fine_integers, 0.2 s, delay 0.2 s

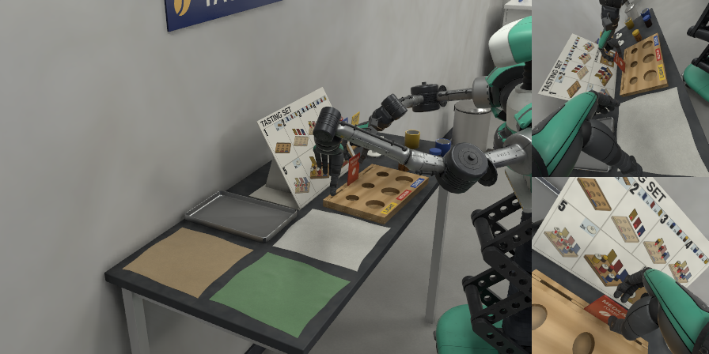R 552 -70 932, 7 -5 -100, 90 -42 8, 30, tips 15 24 124, 24 69 125, 6 69 125, -10 41 66, -21 39 59. L 595 307 1022, 0 0 -100, 0 100 0, 96, tips 15 12 123, 21 -106 124, 4 -106 125, -13 -107 122, -28 -104 102. Base. Camera 523 1688 1676, 16 -89 -42, -99 -17 -3
55246,-6963,93152,25873,16467,469,3032,1508,2399,12419,2360,6914,12529,599,6949,12548,-977,4066,6572,-2119,3912,5922,59486,30698,102178,-46,31394,-65,9600,1511,1201,12308,2108,-10569,12422,400,-10624,12529,-1251,-10687,12156,-2813,-10440,10220,0,0,0

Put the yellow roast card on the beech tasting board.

55275,-7071,95998,25875,16467,472,3052,1525,2396,12421,2359,6988,12529,594,6973,12479,-982,4070,6590,-2107,3968,5858,59480,30688,102187,-47,31393,-63,9600,1511,1201,12308,2108,-10569,12422,400,-10624,12529,-1251,-10687,12156,-2813,-10440,10220,-1,-4,0
